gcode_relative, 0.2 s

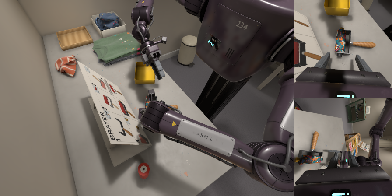R 331 -89 233, 0 87 -50, 7 50 86, 30. L 410 -23 77, -30 -48 -82, -84 54 -1, 82. Camera 604 258 669, -30 -50 -81, -87 49 1

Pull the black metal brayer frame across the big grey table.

T2 G91 G1 X-2.6 Y-4.4 Z-6.8
